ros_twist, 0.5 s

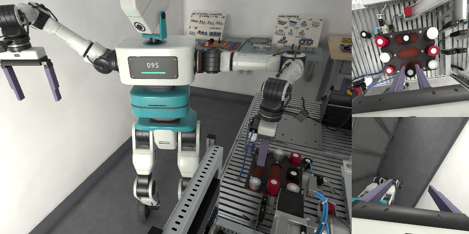R 386 -356 363, 0 0 -100, 0 -100 0, 128. L 412 413 155, 0 0 -100, 95 -32 0, 34. Base. Camera 1064 218 716, -84 -12 -52, -12 99 -4

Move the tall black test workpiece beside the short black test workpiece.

right_twist: {linear: {x: 0.000, y: 0.000, z: 0.000}, angular: {x: 0.00, y: 0.00, z: 0.00}}
right_gripper: {position: 0.128}
left_twist: {linear: {x: 0.028, y: 0.088, z: 0.014}, angular: {x: 0.00, y: -0.01, z: 0.00}}
left_gripper: {position: 0.024}
cmd_vel: {linear: {x: 0.000, y: 0.000}, angular: {z: 0.000}}
